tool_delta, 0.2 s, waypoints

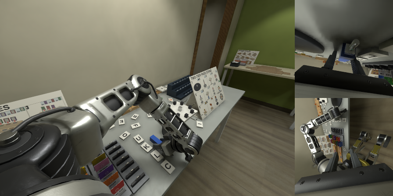R 268 142 6, -59 71 39, 59 71 -39, 36. L 60 496 414, -52 65 56, -74 0 -68, 44. Base. Head 48 29. Camera 1274, 0 49 87, 100 0 0

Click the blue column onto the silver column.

R500500500500500500500 L500500500500500500460 B500500500
